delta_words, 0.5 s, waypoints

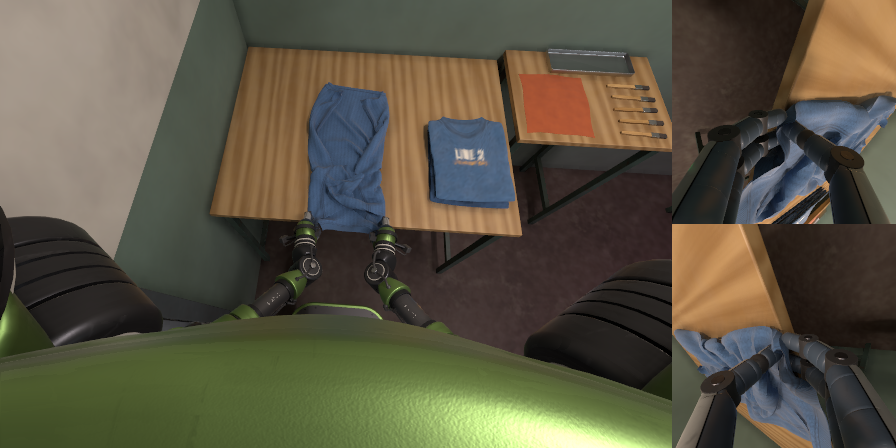R 143 952 339, 1 79 61, -29 59 -75, 0, tips 0 -10 146, 12 6 148, -12 6 147. L -78 954 359, 9 78 61, -18 -59 78, 0, tips 0 8 146, 12 -6 147, -12 -5 148. Base. Camera 977, 0 94 35, 100 0 0

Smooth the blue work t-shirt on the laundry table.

R left 1 up 1 near 25 tipaway 0 open 1t500529483i500476487m500478488 L left 4 up 3 near 25 tipaway 0t500471482i500522488m500523487 B500500500
